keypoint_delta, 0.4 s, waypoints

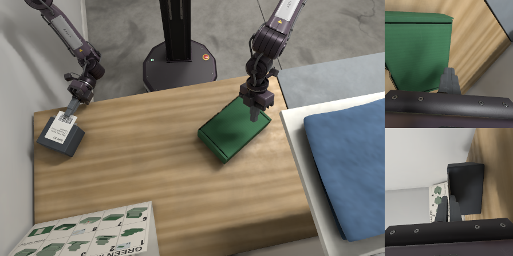R -465 978 398, -35 0 -94, 0 100 0, 3. L 221 897 352, 8 88 -47, 60 -42 -68, 0. Base. Camera 1054, 1 94 33, 100 -1 0

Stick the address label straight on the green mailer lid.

R500495502500507500500497500 L500500500499500499499500499 B500500500
